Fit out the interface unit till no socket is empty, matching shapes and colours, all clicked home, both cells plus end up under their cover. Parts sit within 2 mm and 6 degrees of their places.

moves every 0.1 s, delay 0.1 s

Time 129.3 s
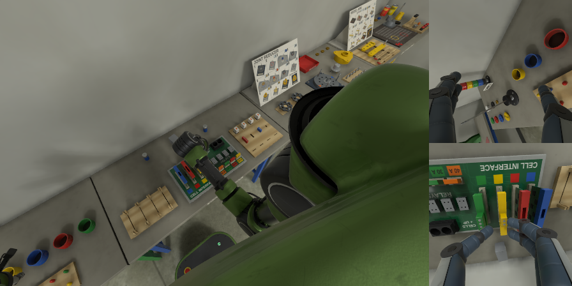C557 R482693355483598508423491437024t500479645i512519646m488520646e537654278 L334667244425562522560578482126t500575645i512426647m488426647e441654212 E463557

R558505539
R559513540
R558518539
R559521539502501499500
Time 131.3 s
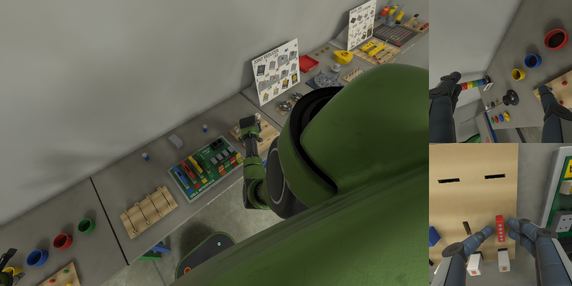C557 R548721399485598510421494438024t500479646i512520646m488520646e540652297 L334667244425562522560578482126t500575645i512426647m488426647e440654212 E463557

Ri500496501m500496501
Rt500505500i500495500m500496500
Rt500505500i500494500m500494500
Rt500505500i500494500m500494500
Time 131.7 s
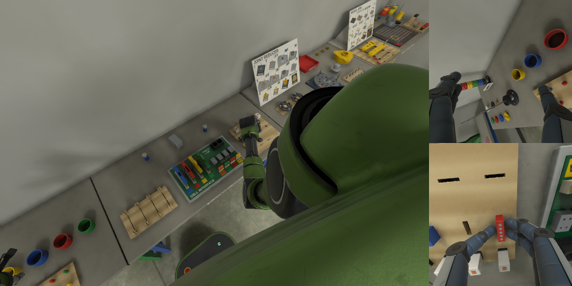C557 R547721400485598510421494438015t500484646i512516647m488517647e539652298 L334667244425562522560578482126t500575645i512426647m488426647e440654212 E463557

Rt500505500i500494500m500495500
Rt500501500i500493500
R501498500t500511495i500491496m500491496
R499490499t500521488i500483491m500483492
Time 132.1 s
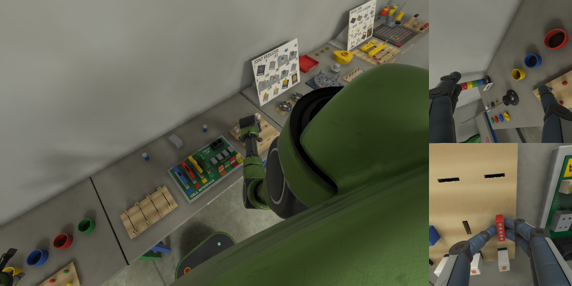C557 R547721400485598510421494438009t500487646i512513648m488513647e540652298 L334667244425562522560578482126t500575645i512426647m488426647e440654212 E463557

R496480496t500529482i500478487m500477488
R483471488t500527484i500478489m500478489
R470467478
R456468468499500500500m500477489
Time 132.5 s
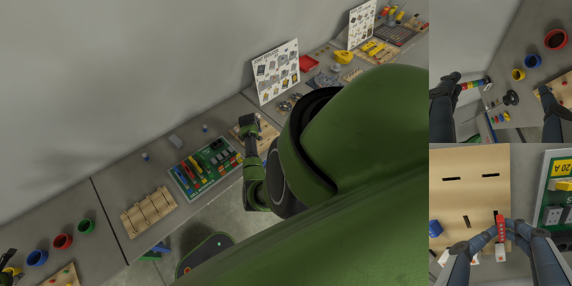C557 R545715398485598511421494438006t500490644i512512646m488512647e539652295 L334667244425562522560578482126t500575645i512426647m488426647e440654211 E463557

R449470463i500477489
R445473461499500501500
R444474460
R445475460499500502500
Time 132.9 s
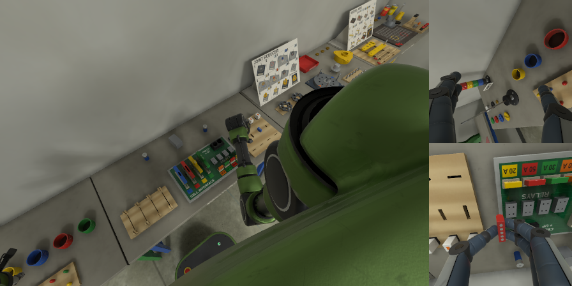C557 R529705387485598510421495439006t500490644i512512646m488512647e537654286 L334667244425562522560578482126t500575645i512426647m488426647e441654212 E463557

R445474459
R445475460499499502500
R444475459
R444475460498499502500
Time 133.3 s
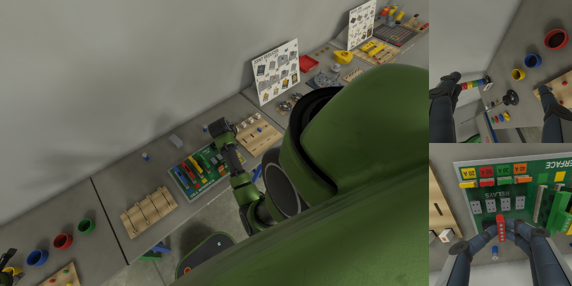C557 R511697374484598510422493438006t500490644i512512646m488512647e537654279 L334667244425562522560578482126t500575645i512426647m488426647e440654212 E463557

R444476459
R443480459
R442486458
R442492458
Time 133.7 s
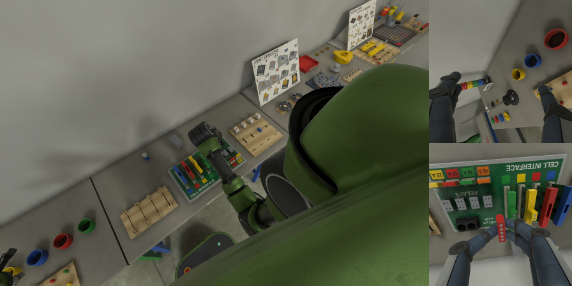C557 R492690361483598509422492438006t500490644i512512646m488512647e537654277 L334667244425562522560578482126t500575645i512426647m488426647e440654212 E463557

R444499459499499502500
R451510464
R460519470
R473523480
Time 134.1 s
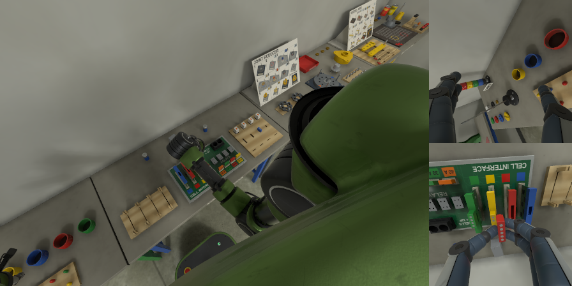C557 R475690349482598509422491438006t500490644i512512646m488512647e536654278 L334667244425562522560578482126t500575645i512426647m488426647e441654212 E463557

R485523489
R494516496
R499509498t500520490i500481491m500481491
Rt500517492i500483493m500483492
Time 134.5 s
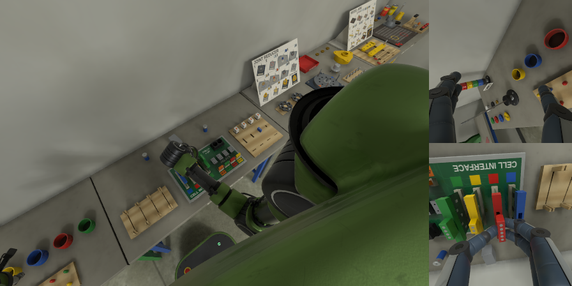C557 R469697345481598508422491438006t500490644i512512646m488512647e534654279 L334667244425562522560578482126t500575645i512426647m488426647e441654212 E463557

hold
hold
hold
R502500501
R502501501
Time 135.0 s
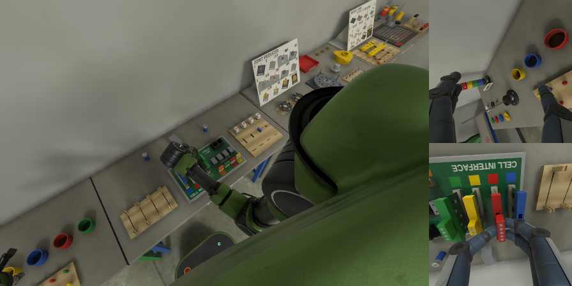C557 R469697345481598508423490437006t500489645i512512647m488512647e535654278 L334667244425562522560578482126t500575645i512426647m488426647e441654212 E463557

hold
hold
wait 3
R502502499
R503505499
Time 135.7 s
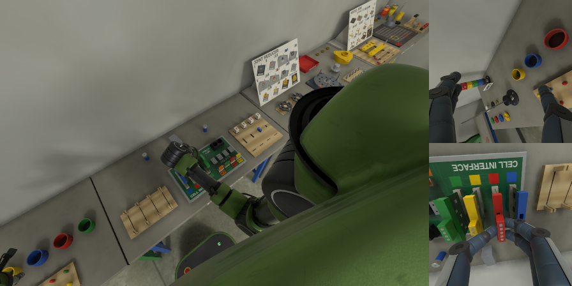C557 R470698346481598508423490437006t500489645i512512647m488512647e535654278 L334667244425562522560578482126t500575645i512426647m488426647e441654212 E463557

hold
R502503500
Rt500519491i500482492m500482492
Rt500522489i500480490m500480490
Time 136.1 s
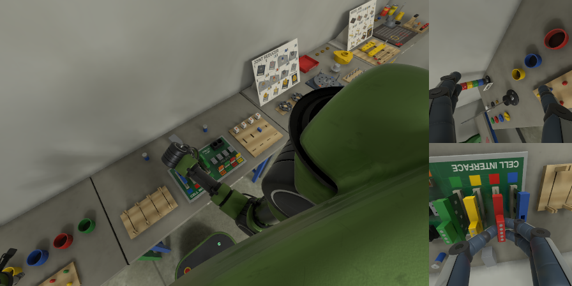C557 R470699346481598508423490437006t500489645i512512647m488512647e535654278 L334667244425562522560578482126t500575645i512426647m488426647e441654212 E463557

Rt500524487i500478489m500478489
Rt500525486i500477488m500477488
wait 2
R501504499
R501507499
R501510499
R501511499
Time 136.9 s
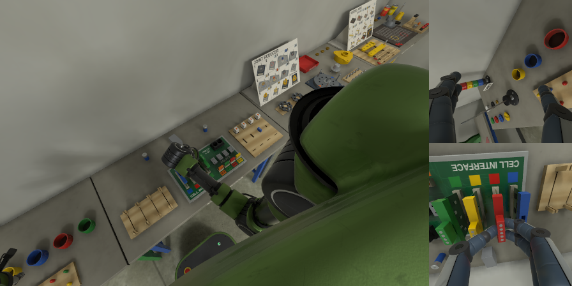C557 R470700346481598508423490437006t500489644i512512646m488512646e535654278 L334667244425562522560578482126t500575645i512426647m488426647e441654212 E463557

R501510499
hold
R501502499
R501498499
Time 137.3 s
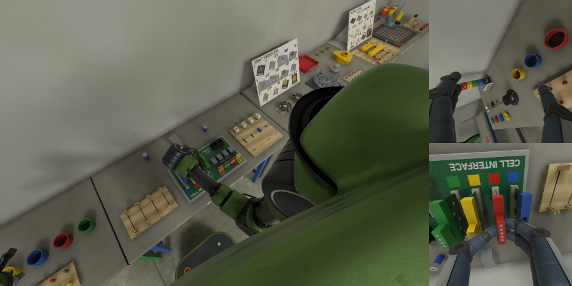C557 R470701346481598509423490437006t500490644i512512646m488512646e535654279 L334667244425562522560578482126t500575645i512426647m488426647e440654212 E463557

R502497499
hold
Rt500522488i500479490m500478489
Rt500518492i500482492m500482492
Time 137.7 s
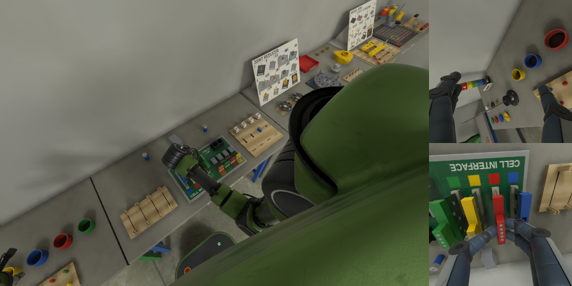C557 R470701345481598508423490437006t500489644i512512646m488512646e535654278 L334667244425562522560578482126t500575645i512426647m488426647e441654212 E463557

Rt500521490i500480491m500480490
Rt500524487i500478489m500478488
Rt500513494i500489495m500488495
Rt500500499i500501500m500500501
Rt500499500i500502500m500502500
R501499499t500498500i500503500m500503500
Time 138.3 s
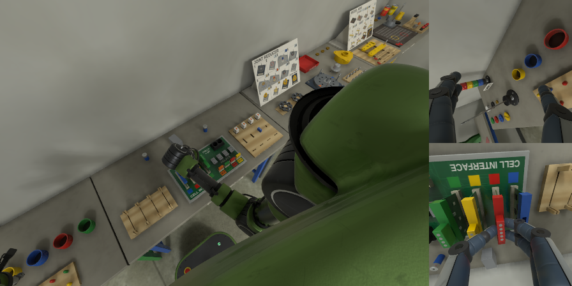C557 R470701345481598508423490437008t500488645i512513647m488512647e535654278 L334667244425562522560578482126t500575645i512426647m488426647e441654212 E463557

Rt500497500i500503500m500503499
Rt500493500i500505500m500506500
R501493500m500505500
R501481500
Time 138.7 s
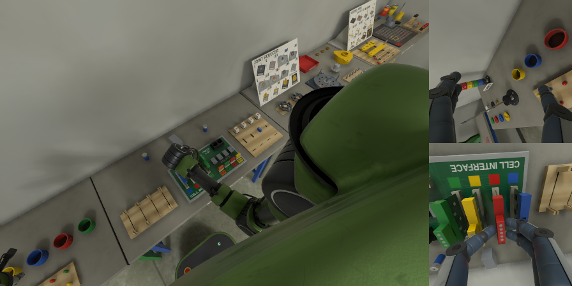C557 R470700345481598508423490437016t500484645i512517647m488517646e535654278 L334667244425562522560578482126t500575645i512426647m488426647e441654212 E463557

R510472507i500502500
R526472517
R543479529
R554489537
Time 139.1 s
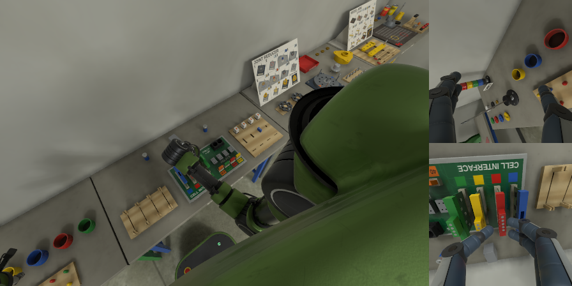C557 R472694347481598508423490437023t500480645i512520647m488520647e535654278 L334667244425562522560578482126t500575645i512426647m488426647e441654212 E463557

R559496540500501499500
R560502541
R560506542
R560510543501500499500
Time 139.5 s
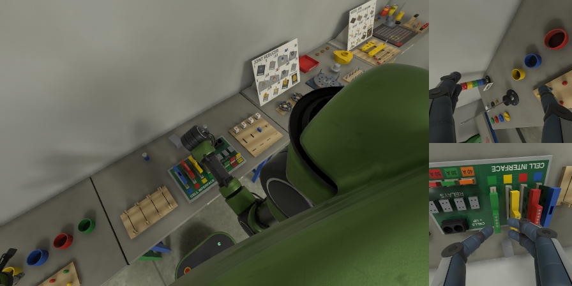C557 R490691359481598507422490438024t500480645i512520647m488520647e537654277 L334667244425562522560578482126t500575645i512426647m488426647e440654212 E463557

R561513543
R561515543502500498500
R561515543
R561515542
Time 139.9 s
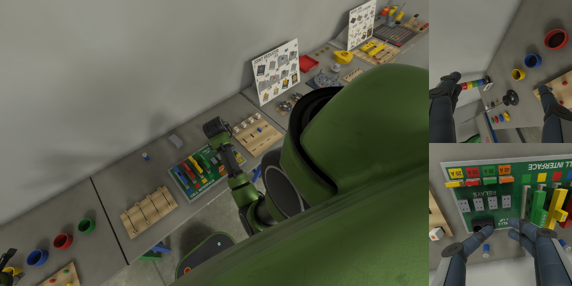C557 R509695373482598508422490438024t500480645i512520647m488520647e537654279 L334667244425562522560578482126t500575645i512426647m488426647e441654212 E463557

R561515542
R561516542501501499500
R560516542
R560516543501501498500
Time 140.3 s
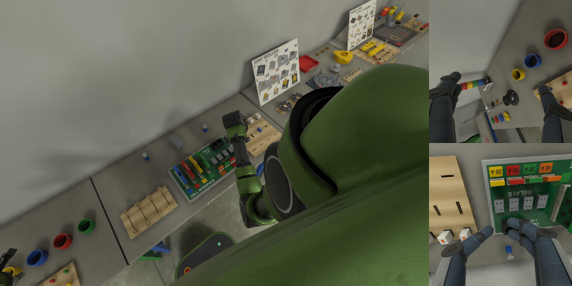C557 R528700387483598508422491438024t500480645i512520647m488520647e537654286 L334667244425562522560578482126t500575645i512426647m488426647e440654212 E463557

R559516543
R559515543
R559515542502500499500
R559515542
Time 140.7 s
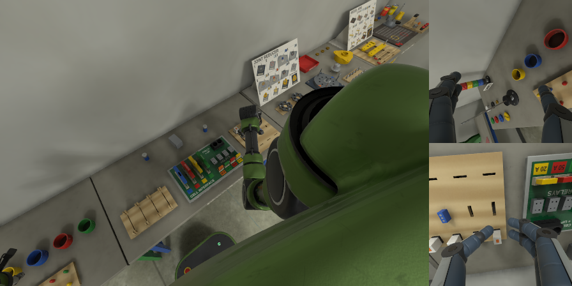C557 R547705401484598509422493438024t500480645i512520647m488520647e540651299 L334667244425562522560578482126t500575645i512426647m488426647e440654212 E463557

R556518539
R551522536501501499500
R539526527
R524530516
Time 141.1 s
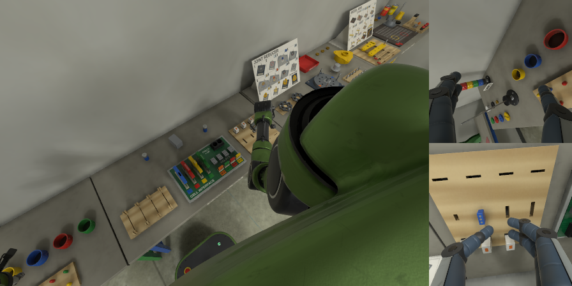C557 R565711414484598510422493438024t500480645i512520647m488520647e545646313 L334667244425562522560578482126t500575645i512426647m488426647e440654212 E463557

R511527506
R503520501
R500510500
hold
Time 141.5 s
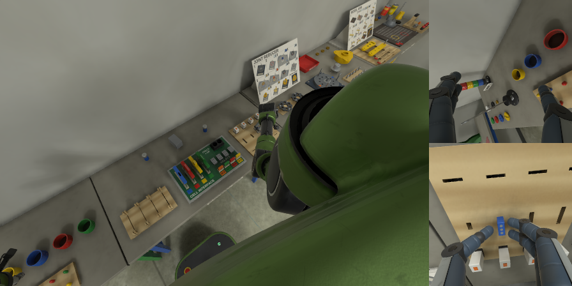C557 R571720418485598510421494439024t500480645i512520647m488520647e548642319 L334667244425562522560578482126t500575645i512426647m488426647e440654211 E463557

hold
hold
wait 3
R499499498
hold
